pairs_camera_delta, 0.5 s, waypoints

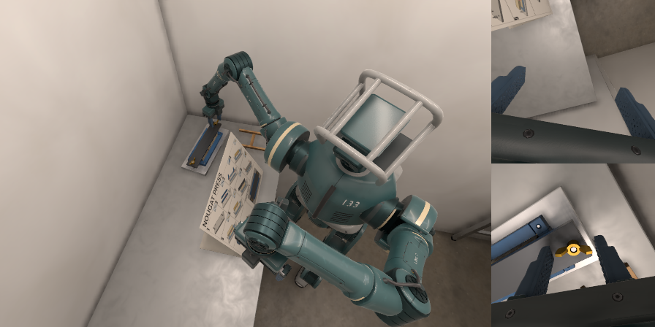R -158 -219 1334, 0 55 83, 60 -66 44, 51. L 33 218 598, 0 55 83, 74 56 -37, 110. Base. Camera 1073, 0 -55 -83

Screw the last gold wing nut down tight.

R: position x=+1 y=+0 z=-1 rotation rx=+0.2 ry=-33.7 rz=-50.7 | base forward=+0 left=+0 turn_left=+0.0
